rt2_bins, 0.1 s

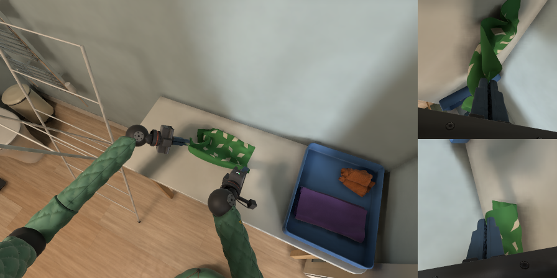R 676 21 137, 83 -9 -55, -56 -1 -83, 2. L 703 302 121, 45 -73 -52, 76 1 65, 2. Base. Camera 368 -44 953, 41 27 -87, 43 -90 -8

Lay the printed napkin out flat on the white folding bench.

0 121 128 122 128 127 128 250 122 128 123 129 128 129 244 128 128 128
